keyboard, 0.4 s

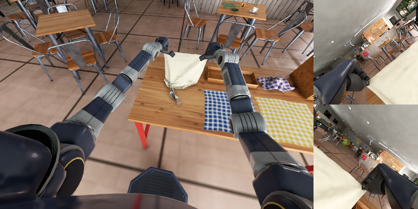R 315 420 685, 2 81 59, 2 -59 81, 0, tips 12 42 126, 17 50 125, 3 51 127, -12 44 120, -28 49 109. L 61 420 738, 22 81 54, -30 58 -76, 0, tips 12 -42 125, 18 -52 126, 3 -50 126, -12 -48 120, -27 -49 109. Base. Head 12 54. Camera 661, 0 82 58, 100 0 0

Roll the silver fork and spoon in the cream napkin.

R> r1 w1 L> w1
